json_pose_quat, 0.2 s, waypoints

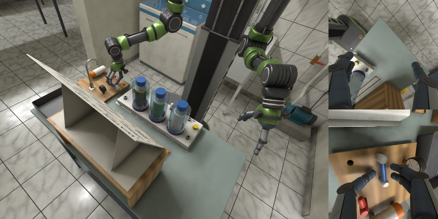R 425 -384 48, 42 1 -91, 91 2 42, 32, tips 0 -25 145, 12 24 146, -12 24 146. L 400 382 252, 0 0 -100, 77 64 0, 126, tips 0 75 145, 12 -73 147, -12 -73 147. Base. Camera 907 275 750, -57 -32 -76, -60 79 12
{"right": {"position": [0.425, -0.384, 0.048], "rotation": [0.151, 0.684, 0.697, 0.156], "gripper": 0.032, "thumb": [0.000, -0.025, 0.145], "index": [0.012, 0.024, 0.146], "middle": [-0.012, 0.024, 0.146]}, "left": {"position": [0.400, 0.382, 0.252], "rotation": [0.000, -0.426, -0.905, 0.001], "gripper": 0.126, "thumb": [0.000, 0.075, 0.145], "index": [0.012, -0.073, 0.147], "middle": [-0.012, -0.073, 0.147]}, "base": [0.000, 0.000, 0.000]}

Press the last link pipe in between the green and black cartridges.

{"right": {"position": [0.426, -0.384, 0.046]}, "left": {"thumb": [0.000, 0.074, 0.145]}}
